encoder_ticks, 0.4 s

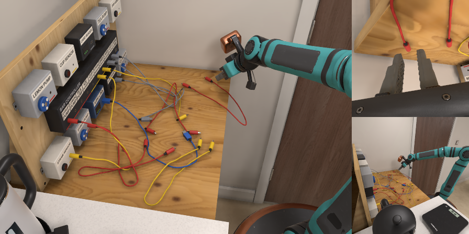R joints 80 -14 124 26 32 -38, 207 -555 65, 34 -58 -74, 87 50 0, 20. Camera 555 428 738, -13 -75 -65, -98 18 -1
2964,1887,3462,2346,2414,1616,20

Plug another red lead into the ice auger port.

2966,1928,3490,2652,2279,1320,21
